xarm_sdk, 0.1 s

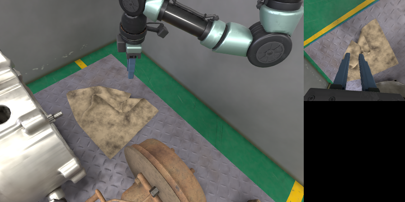R 286 -7 154, 0 -1 -100, -17 98 -1, 21. Camera 283 386 600, -13 -53 -84, -99 0 15
arm.set_servo_cartesian([286.3, -7.5, 153.8, -179.6, 0.0, -169.9])
arm.set_gripper_position(228)

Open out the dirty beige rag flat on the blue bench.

arm.set_servo_cartesian([286.6, -7.7, 152.7, -179.6, -0.1, -170.2])
